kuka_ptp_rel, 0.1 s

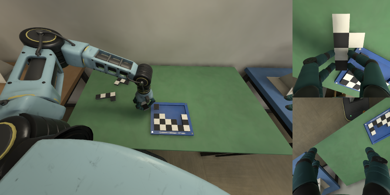R joints 7 130 7 110 -47 89 122, 373 -363 324, 0 0 -100, 22 97 0, 112, tips 19 -66 131, 19 66 131, -19 66 131, -19 -66 131. L joints 101 44 -114 124 -92 72 33, 372 134 66, 0 0 -100, 71 -70 0, 27, tips 19 21 130, 19 -22 131, -19 -21 131, -19 22 131. Torso joints 722. Base. Head 21 56. Camera 118 25 550, 52 20 -83, 35 -94 0

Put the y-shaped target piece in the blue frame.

R: PTP_REL {A1 0.08, A2 0.07, A3 0.11, A4 -0.09, A5 0.12, A6 0.18, A7 -0.01}
L: PTP_REL {A1 -0.32, A2 -3.74, A3 0.83, A4 -2.55, A5 0.93, A6 -0.30, A7 9.19}
L: GRIP(12.2)
SET_torso({t1 -1.2})
